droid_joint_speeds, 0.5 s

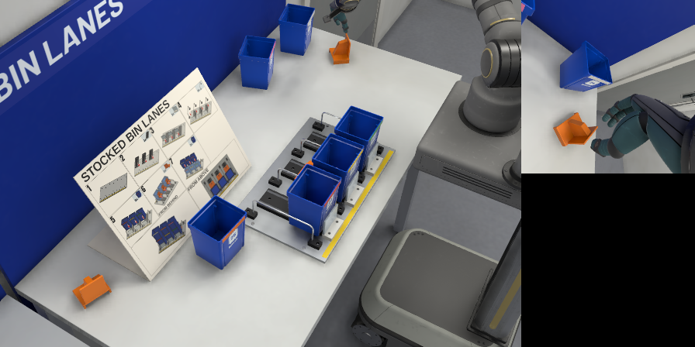R joints 57 65 64 89 -106 68 73, 556 -214 141, -19 -22 -96, 76 -66 0, 32, tips 13 17 104, 18 61 105, 3 62 105. Torso joints 593. Base. Camera -32 1212 1159, 35 -57 -74, -86 -52 -1

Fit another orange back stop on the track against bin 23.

[-0.12, 0.16, -0.11, -0.25, -0.02, 0.02, 0.03, 0.60, 0.000, 0.000, 0.000, 0.000, 0.000, 0.000, 0.000, 0.000, 0.000, 0.001, 0.000, 0.000, 0.000]
